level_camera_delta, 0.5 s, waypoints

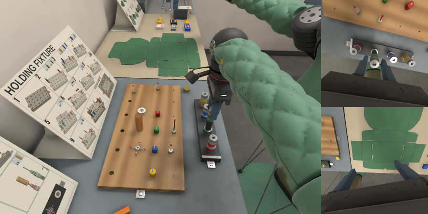R 54 242 984, 0 100 0, -22 0 98, 110. L 164 410 436, 0 100 0, 5 0 100, 37. Base. Camera 516, 0 67 74, 100 -1 0

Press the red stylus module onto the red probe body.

R500501500500500500500 L446475527 B500500500
